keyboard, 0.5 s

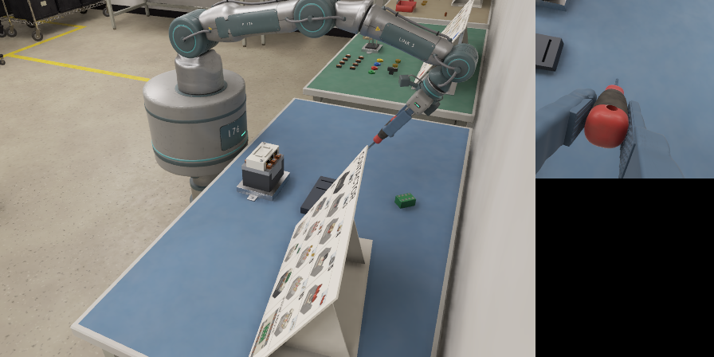R 344 582 1089, -47 84 29, 54 1 84, 31. Base. Camera 732, -1 57 82, 100 2 0

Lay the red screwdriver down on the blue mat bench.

> d42 f66 s25 k9 q1 l15 x31
